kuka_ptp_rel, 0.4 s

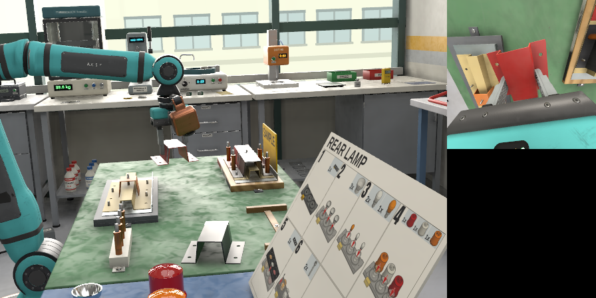R joints -16 -19 117 0 82 78, 441 113 115, 0 1 -100, 88 48 1, 55. Camera 869 -1365 442, -18 96 -21, 98 18 -4

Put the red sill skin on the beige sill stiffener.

PTP_REL {A1 2.24, A2 -3.86, A3 2.62, A4 -0.08, A5 1.40, A6 3.48}
GRIP(44.8)
